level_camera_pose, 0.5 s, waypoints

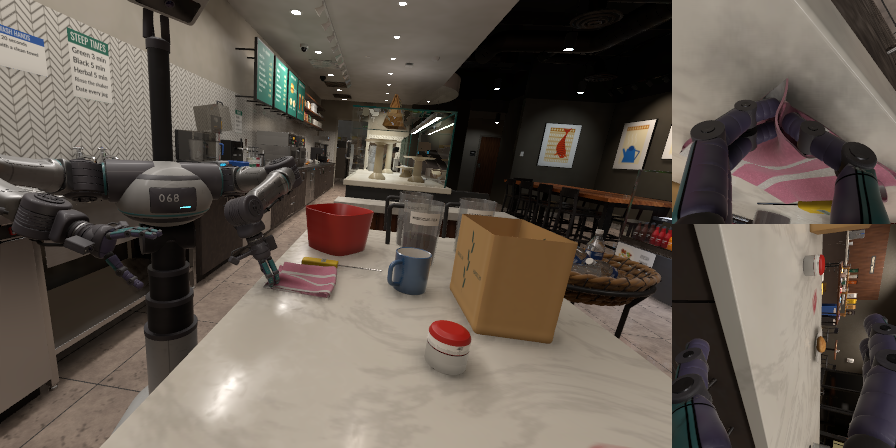R -300 194 481, 94 34 -3, 34 -94 -5, 83, tips 0 -50 96, 8 49 97, -8 49 97. L -122 294 653, 37 93 3, -50 17 85, 0, tips 0 5 92, 8 -7 95, -8 -7 95. Camera 1176, 2 22 97, 100 -8 0
R425549370594534497534406495083t500500500i500500500m500500500 L470573413537593503450517585000t500500500i500500500m500500500

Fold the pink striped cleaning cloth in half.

L470573413537593502448519583004t500503503i500500501m500500501
